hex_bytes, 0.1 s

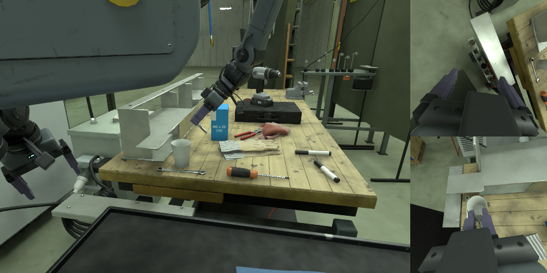R -35 242 838, -66 75 4, 8 2 100, 18. L -356 289 511, 1 91 42, 75 -28 59, 94. Base. Camera 412, 0 34 94, 100 1 0

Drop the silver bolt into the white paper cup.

8A47E289D80B93C7DDFF5800800800800800800000800800800
